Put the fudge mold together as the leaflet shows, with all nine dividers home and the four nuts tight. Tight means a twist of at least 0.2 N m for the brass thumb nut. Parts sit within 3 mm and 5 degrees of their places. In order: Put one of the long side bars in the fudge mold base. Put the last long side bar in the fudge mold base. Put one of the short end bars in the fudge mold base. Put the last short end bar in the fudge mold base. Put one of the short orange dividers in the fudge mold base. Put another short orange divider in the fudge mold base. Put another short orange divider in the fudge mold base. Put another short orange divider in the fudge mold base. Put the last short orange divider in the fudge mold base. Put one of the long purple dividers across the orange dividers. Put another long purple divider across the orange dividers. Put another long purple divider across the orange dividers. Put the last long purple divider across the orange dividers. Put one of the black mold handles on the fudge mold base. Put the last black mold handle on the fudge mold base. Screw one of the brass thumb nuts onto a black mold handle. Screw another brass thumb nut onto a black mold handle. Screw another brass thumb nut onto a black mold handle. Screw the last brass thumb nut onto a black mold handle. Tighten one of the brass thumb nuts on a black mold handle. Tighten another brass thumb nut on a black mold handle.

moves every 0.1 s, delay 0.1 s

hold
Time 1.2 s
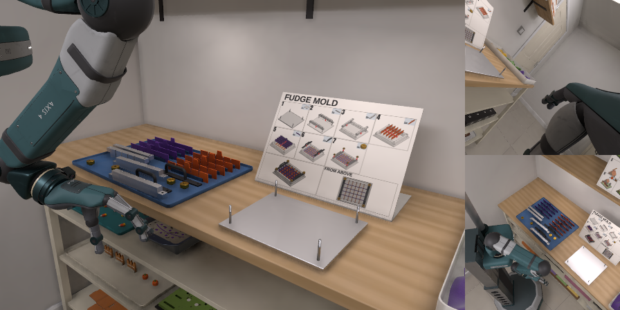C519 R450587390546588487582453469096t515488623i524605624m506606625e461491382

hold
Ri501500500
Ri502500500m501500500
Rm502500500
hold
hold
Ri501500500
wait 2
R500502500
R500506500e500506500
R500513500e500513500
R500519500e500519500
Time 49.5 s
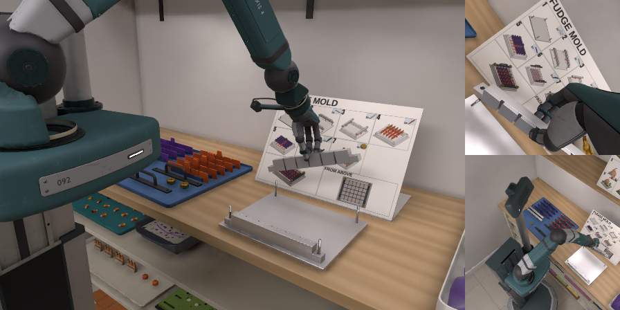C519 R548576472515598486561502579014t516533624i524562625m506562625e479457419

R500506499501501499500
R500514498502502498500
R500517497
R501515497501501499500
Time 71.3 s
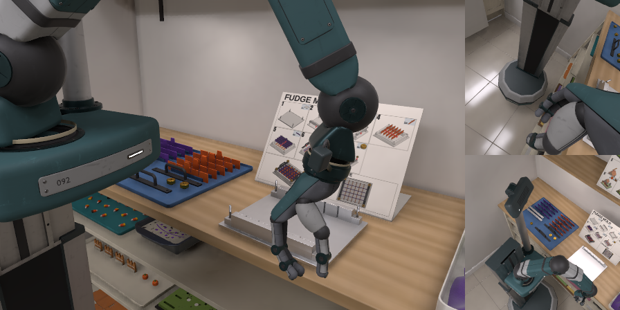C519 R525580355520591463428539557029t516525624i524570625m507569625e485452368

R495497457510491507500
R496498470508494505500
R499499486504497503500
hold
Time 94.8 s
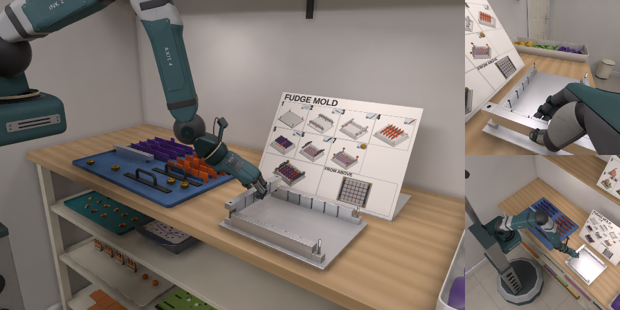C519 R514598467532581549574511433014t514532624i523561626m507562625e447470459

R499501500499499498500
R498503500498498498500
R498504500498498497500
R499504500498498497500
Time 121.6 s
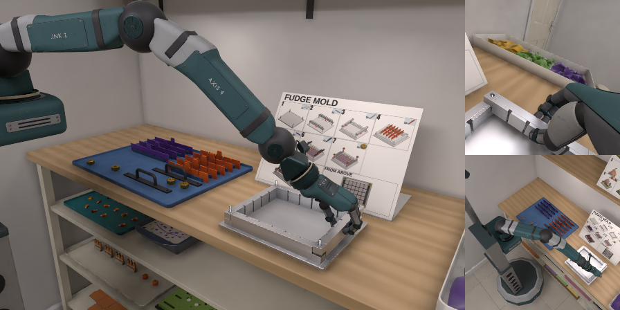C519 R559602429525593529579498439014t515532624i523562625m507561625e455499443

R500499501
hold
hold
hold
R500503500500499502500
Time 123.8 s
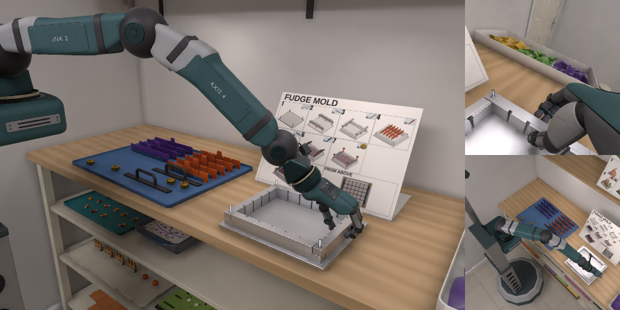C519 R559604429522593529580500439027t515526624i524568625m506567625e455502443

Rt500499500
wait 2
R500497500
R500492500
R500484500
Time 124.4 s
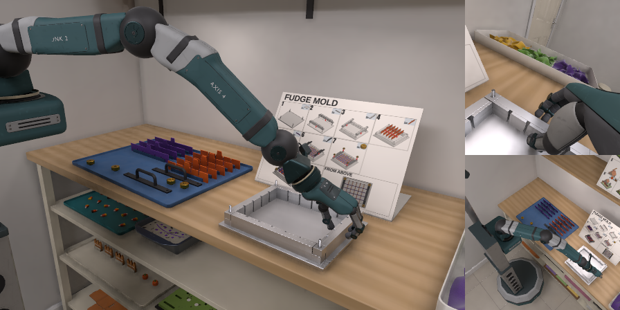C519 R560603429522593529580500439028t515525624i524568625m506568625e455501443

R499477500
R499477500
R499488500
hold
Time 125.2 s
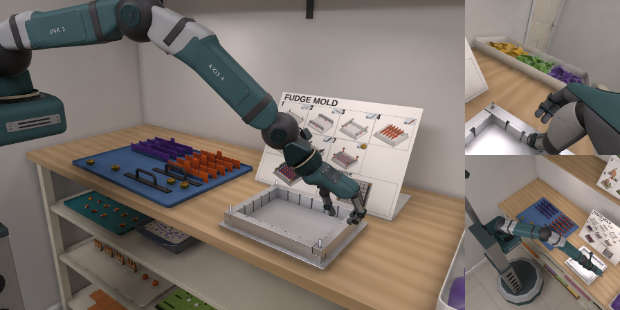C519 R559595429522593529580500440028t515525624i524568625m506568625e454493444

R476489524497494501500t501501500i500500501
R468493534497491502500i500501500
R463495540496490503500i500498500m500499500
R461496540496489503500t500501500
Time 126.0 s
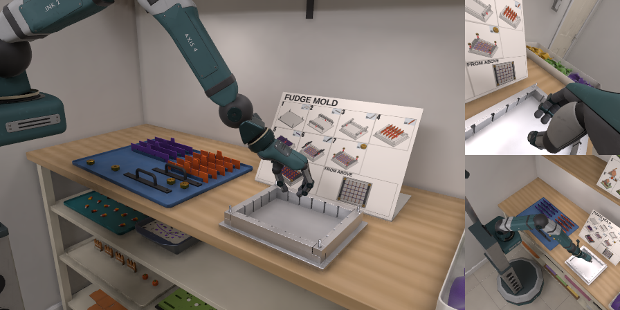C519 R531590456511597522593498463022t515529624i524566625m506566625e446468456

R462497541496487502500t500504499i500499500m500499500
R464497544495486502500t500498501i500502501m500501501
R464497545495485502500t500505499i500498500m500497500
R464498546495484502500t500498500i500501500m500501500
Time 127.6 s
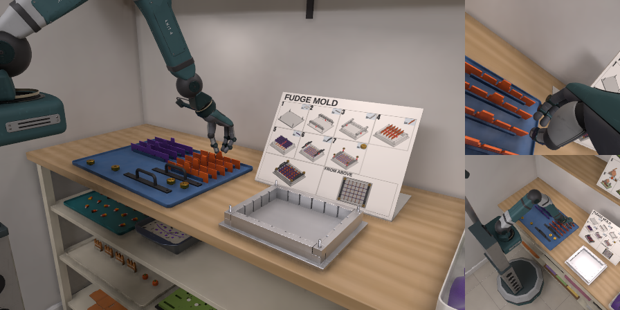C519 R490591535499600492581505559011t515535624i524561625m506561625e431462497

R495505550496484499500i500499500m500500501
R495506545497486498500i500499500m500499500
R497507531498491499500i500499500
R499507517499496500500m500500499
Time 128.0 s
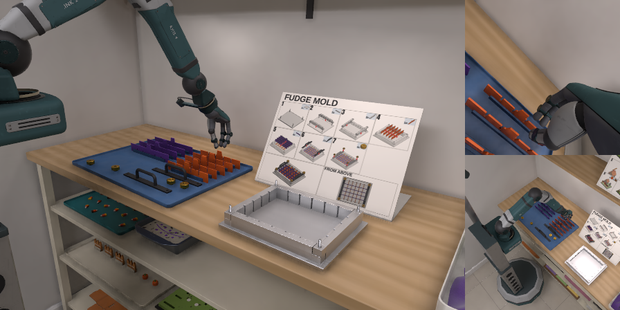C519 R488594554504599486566508574013t515533624i524561626m506561626e430468506

R500505507
hold
hold
hold
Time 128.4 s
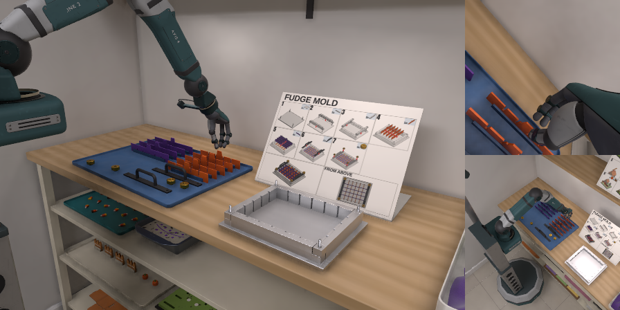C519 R488596557504599486565509576013t515533624i524561626m506561625e430470507

R499506501500499499500
R499513501
R500517501
R500516501
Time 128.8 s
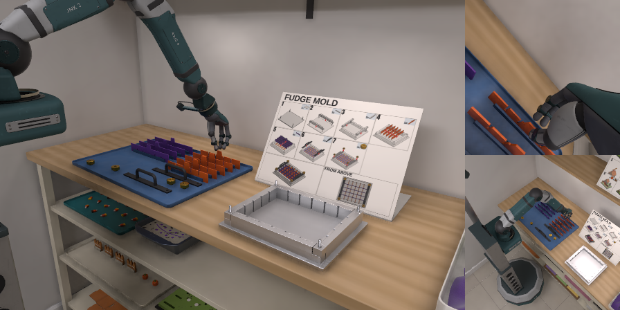C519 R488599557504599486564508576013t515533624i524561626m506561625e431473508

R500515500
R500514500t500505500i500494500m500496500
R500510500
Ri500494499m500496500
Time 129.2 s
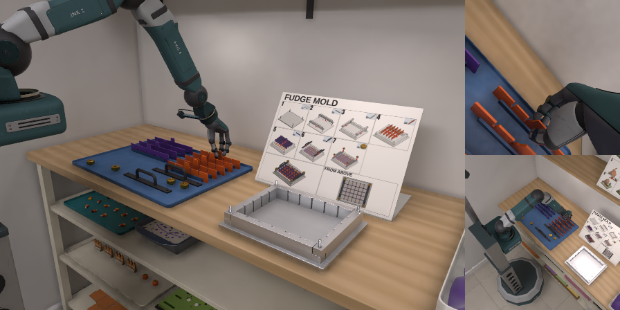C519 R488605557504599486564508576010t515534624i524559626m506560625e433477510

Rt500505500i500493499m500496500
R499499499i500495500m500496500
Ri499500500m500496500
Rt500499499i499501499m500495500
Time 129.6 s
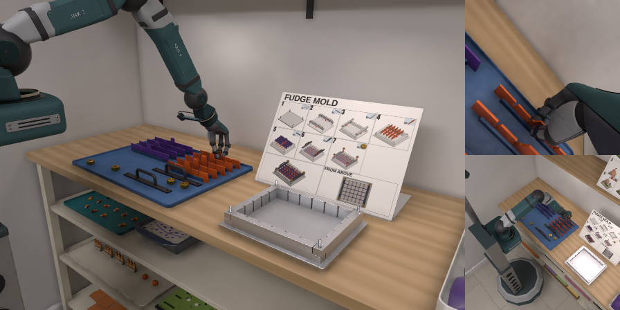C519 R488605557504599486564508576001t515538625i525554626m506555625e433477510

Rt500505498i499495498m500499499
Rt500510497i499492498m500498498
R500500500t501515495i498491498m499496497
hold
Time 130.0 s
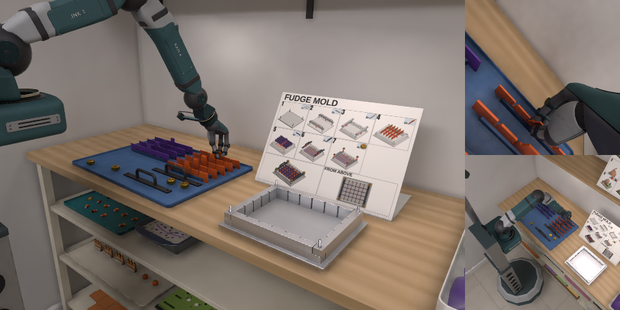C519 R488605557504599486564508576000t515539624i524553626m506554625e433477510

R500497500i498491497
R499492500
R499486500
R498481500
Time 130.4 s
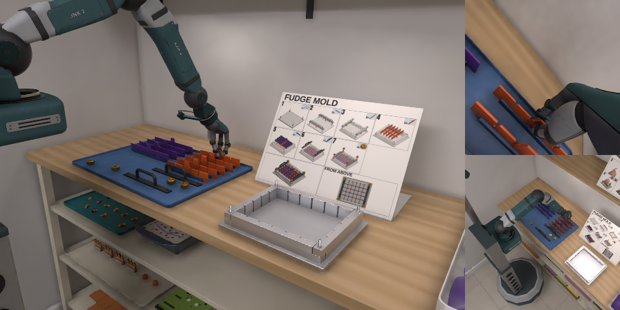C519 R488603557505599486564508576000t515540624i525553626m506553625e432475509

R500479496500502501500
R504479490502505501500
R510480478504510501500
R516478465506516501500
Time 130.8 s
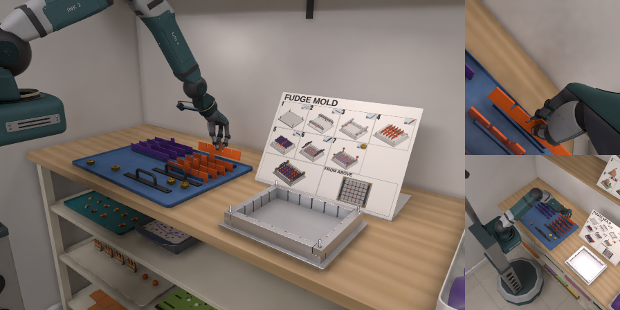C519 R489595555503599488568507573000t515540624i525552626m506554625e430467505

R519477455508520501500
R520477451508522501500
R520477449509522501500
R521478448509522501500
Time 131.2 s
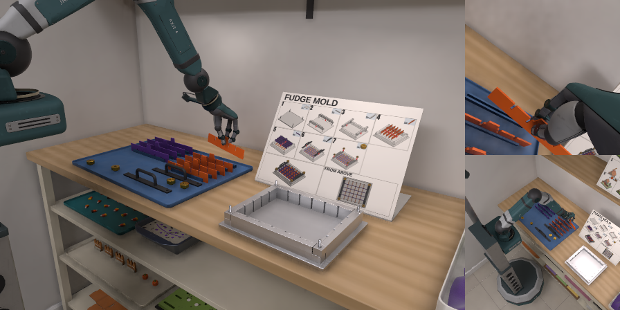C519 R496585537499600499586501551000t515540624i525552626m506554625e431459493

R521480447509522500500
R521482446509523500500
R519484446510523500500
R516486445510523499500
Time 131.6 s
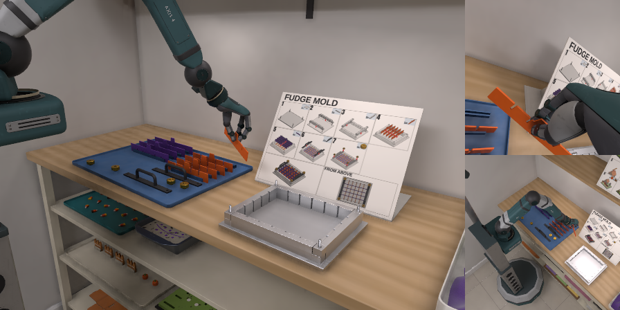C519 R504577516501599513598496520000t515540624i525552626m506554625e430453481

R513489443510523499500
R510491442511523499500
R508495441511524498500m500494497
R506497440511524497500
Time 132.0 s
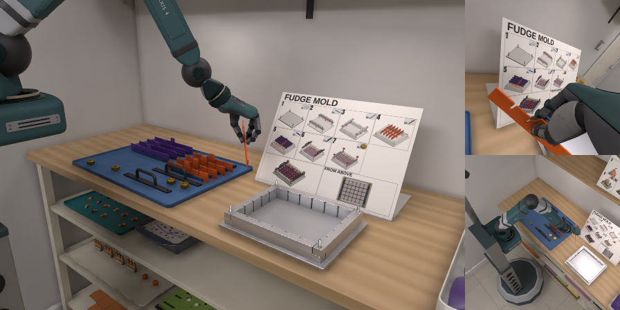C519 R509572494509596527599495485000t515540624i525552626m506554625e430450470

R504500440511523497500
R502503440511523497500
R500506442511523496500
R498507443511522496500
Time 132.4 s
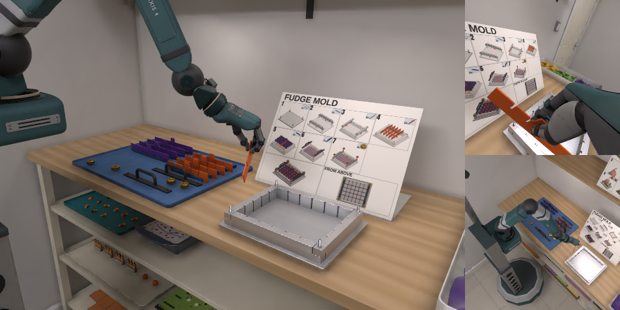C519 R512572471525589537588496452000t515540624i525552626m506554625e432450460

R497507447510520495500
R497508451509518495500
R497510462506514497500
R498511477504508498500
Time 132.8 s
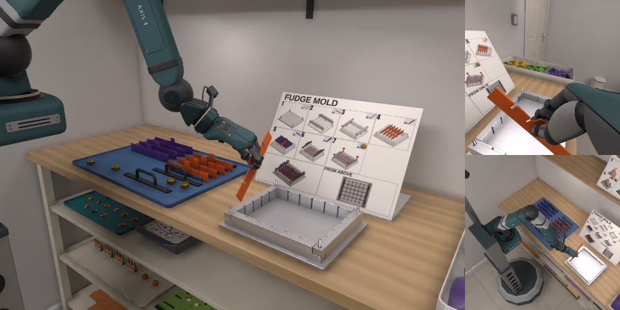C519 R511575450542581541571499429000t515540624i525552626m506554625e434454451

R499508489
R500504496500501500500
hold
hold
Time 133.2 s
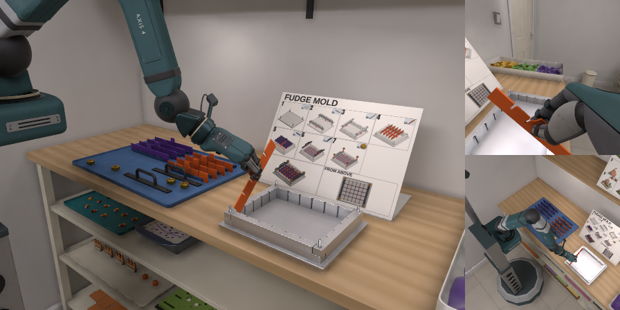C519 R511578446544580540567500426000t515540624i525552626m506554625e436455450

hold
hold
R497503497503504496500
R494506494506507493500t502512496i497492496
R493508492507509492500
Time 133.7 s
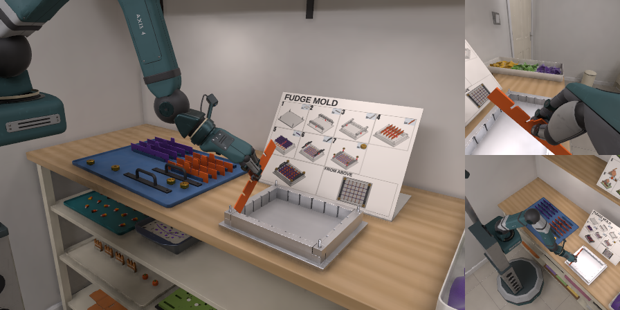C519 R510579446548577541565500424000t515540624i525552626m506554625e437457449

R495509493507508492500
R500511499505505494500
R506512505503501497500
R510511510501499499500
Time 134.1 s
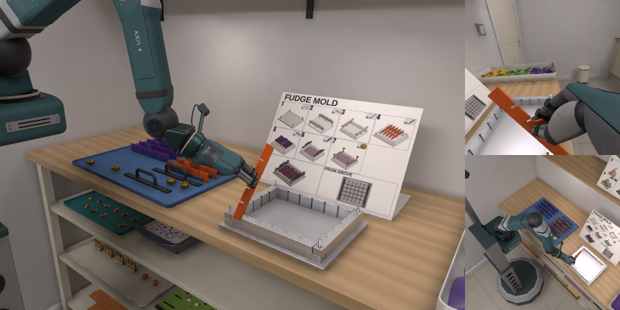C519 R510582444559569543558501418000t515540624i524552625m506554625e441463448

R512509512500498500500
R512509513500497500500
R512509514500497500500
R510511514500497500500
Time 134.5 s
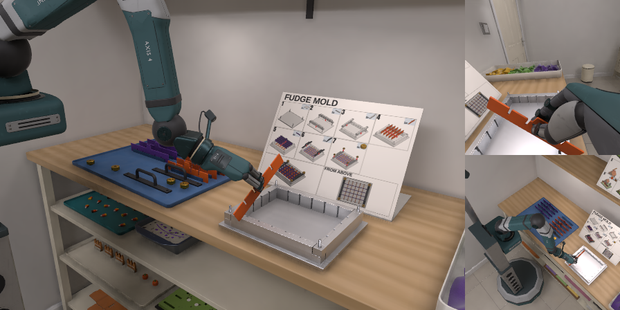C519 R515586449557568545561501421000t515542624i523550624m506552624e445468450

R510511513500497500500
R509513512
R508514511500498499500
R506515509500498499500
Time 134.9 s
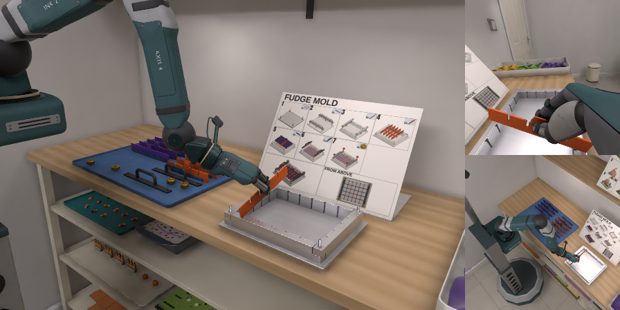C519 R519592454556568547564502423000t516543623i523549624m506551624e448473453

R505513507
R502508504
R501502502500500501500
R502497502499499502500
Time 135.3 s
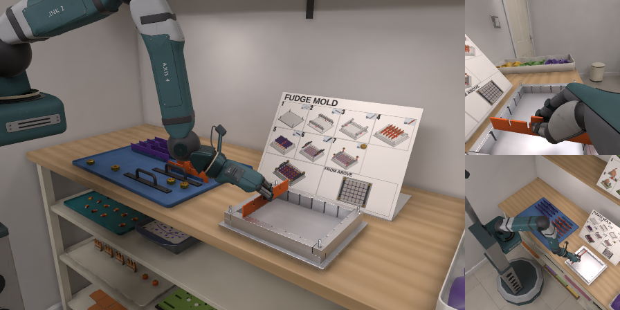C519 R520596457555568548565501424000t516543623i523549624m506551624e450477454

R504493503498498504500
R505495504497497506500
R505498504496496508500
R504500503t501508498i499495499
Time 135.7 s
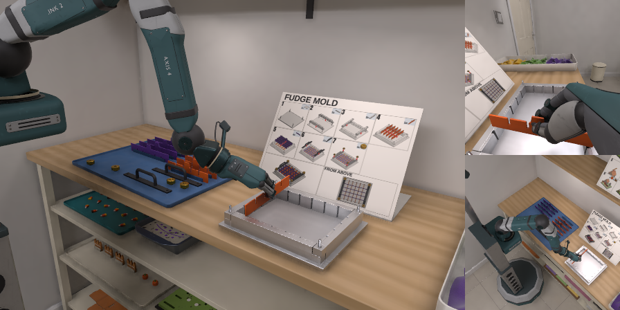C519 R522595458549573548568503426000t516543623i523550624m506552624e448473455

R502500501499499502500
hold
hold
Rt501511495
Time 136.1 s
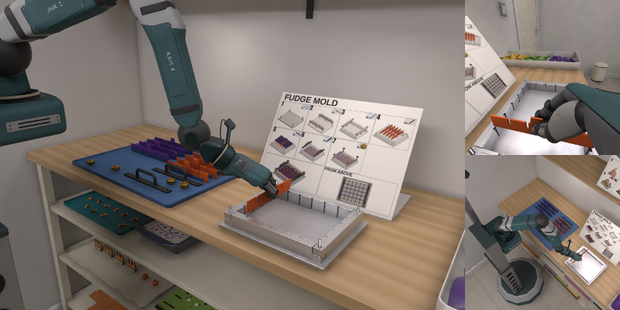C519 R522595459545575548569505428000t515541625i524550626m506553624e448473455

hold
hold
hold
hold
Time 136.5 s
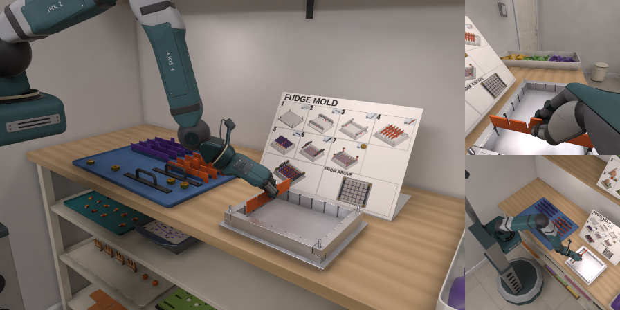C519 R522595459545575548569505428000t515539624i524551626m506553625e448473455

R500504500499499499500
R499507501499499498500
R499508502
R500507501
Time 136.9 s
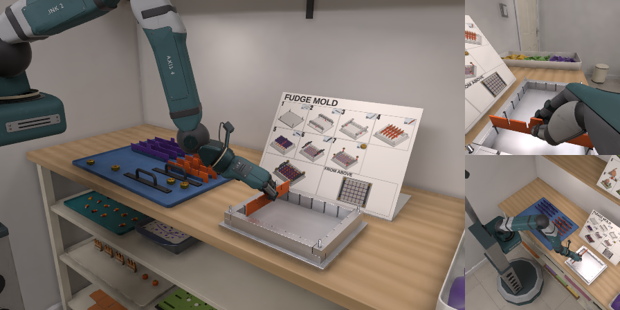C519 R522597459546575547569503428000t515539624i524551626m506553625e449475455

hold
hold
hold
hold
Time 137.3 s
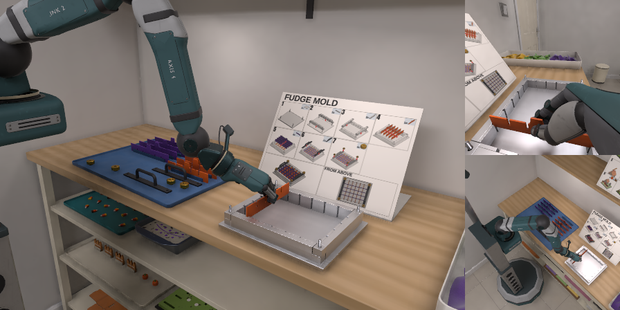C519 R522598459546575547569503428000t515539624i524551626m506553625e450476455

hold
R500505500
R500509501
R500511501
R499511500
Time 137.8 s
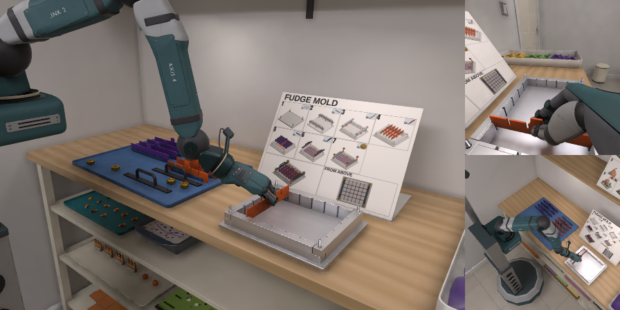C519 R522601459546575547570503428000t515539624i524551626m506553625e451479455

R499510499
R500508500
R500505500
hold
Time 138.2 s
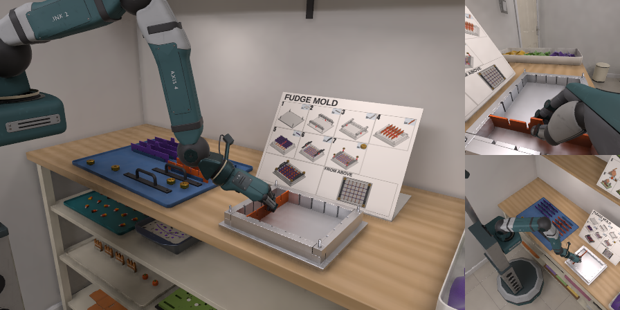C519 R522604459546575547569503428000t515539624i524551626m506553625e452482455

hold
Rt501510497i498495498m500496498
R500499501t500503499i499498499m500499499
Rt500499500i500501500m500501500
Rt500497500i500503500m500503500
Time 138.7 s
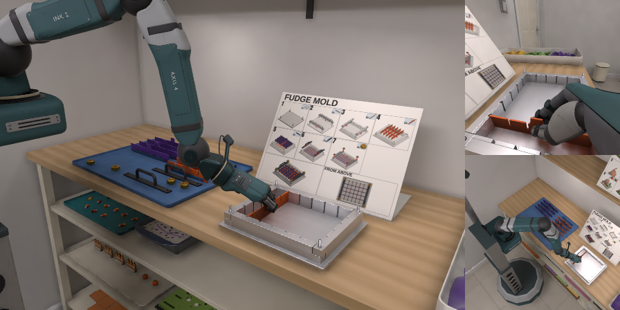C519 R522604459546575547569503428000t515539624i524552626m507554625e452482455

Rt500495500i500505500m500505500
Rt500495500i501509499m500506500
Rt500498500i500507500m500503501
Ri500504500
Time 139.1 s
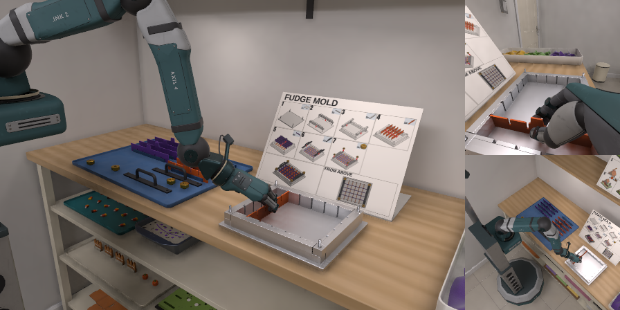C519 R522604459546575547570503428010t515534624i524558625m506559625e452482455

Ri499500500
hold
R500498500
R500494500
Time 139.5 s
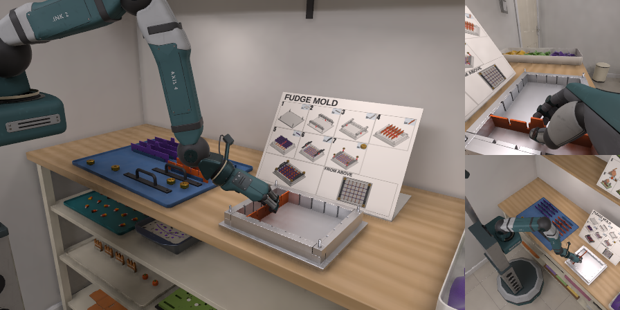C519 R522604459546575547570503428011t515534624i524560625m506560626e452481455

R500489500
R501481500
R501477499
R500483499
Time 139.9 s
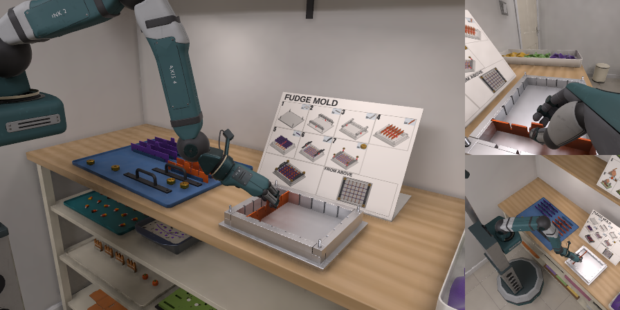C519 R523598459546575547569503428011t515534624i524560625m506559626e449475455

hold
hold
hold
R498494508499497501500
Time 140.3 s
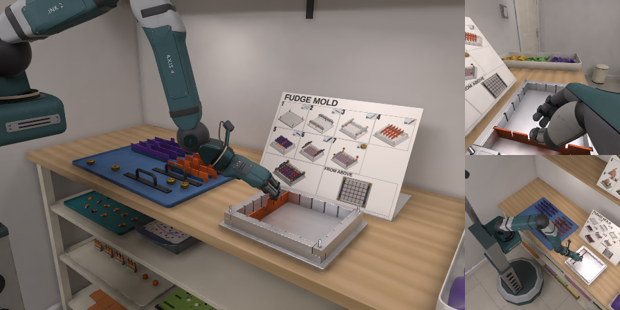C519 R522596459546575547569503428011t515534624i524560625m506559626e449474455

R496489518496493502500
R493490533491487503500
R490494546488481504500
R487497553486478505500
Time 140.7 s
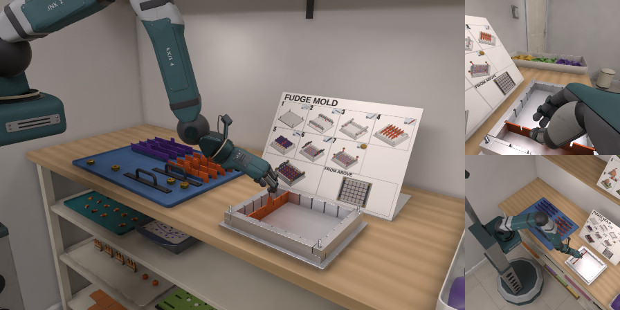C519 R520592468537580546578499438010t515534624i524560625m506559626e446469461

R486498555486477505500
R485500555486476504500
R486501555486476503500t500499500m500501500
R486500554487476503500
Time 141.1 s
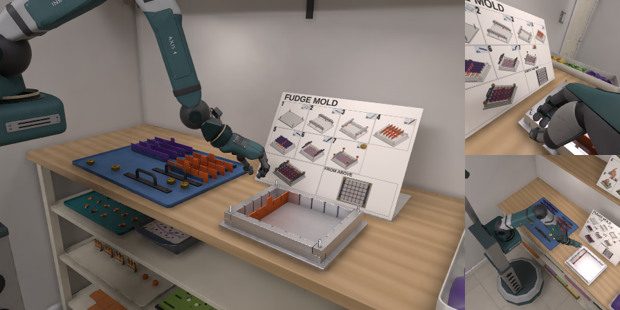C519 R513592490518591537595495468010t515534624i524560625m506559626e443466472

R486498552487476503500
R485498551487476502500
R485498551487476501500
R483499551488476501500
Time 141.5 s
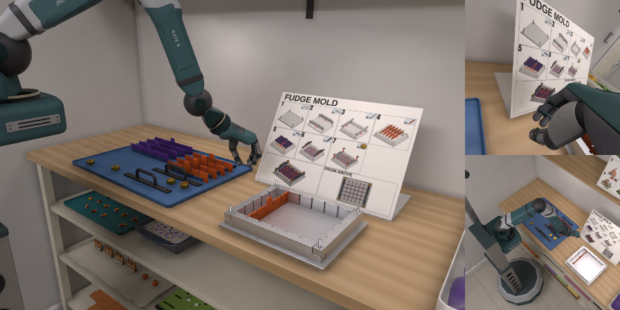C519 R507592510504597522600495504012t515533624i524560625m506560626e439464483

R480499550488476501500i500501500
R478499549488475500500
R476500547488475500500
R472500545489475500500
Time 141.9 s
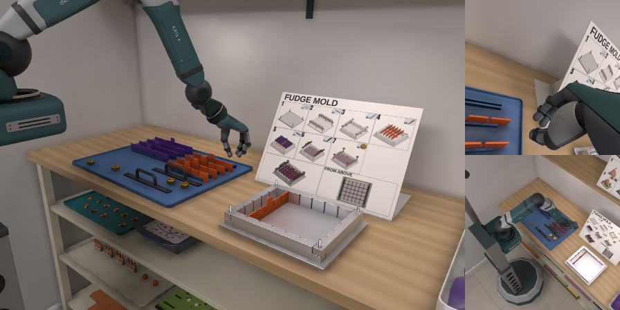C519 R499592529499600505592499539012t515533624i524560625m506560626e435464493

R468500543489475499500
R467500540490476499500
R469501535491478499500
R478504524494485499500
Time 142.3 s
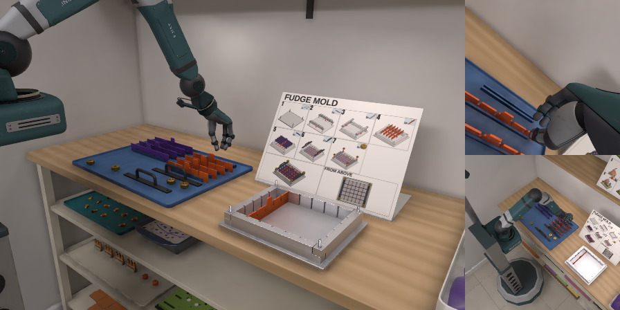C519 R486592545501599489573507568012t515533624i524561625m506560626e429463502

R487507514497492500500
R494506506
hold
hold
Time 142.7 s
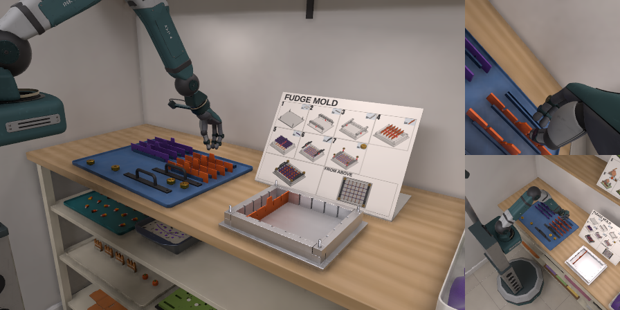C519 R482594550503599484565510576012t515533624i524561625m506560626e428464505

hold
hold
hold
R501507500
R502514500
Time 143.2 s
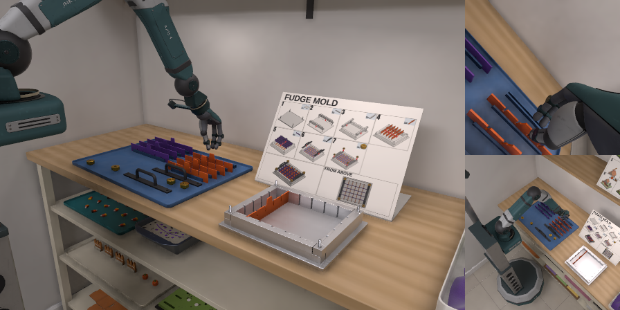C519 R482595550503599485565510576012t515533624i524561625m506560626e428465505

R502518500
R500517500
R499516500
R500514500t500505500i500495500m500494500
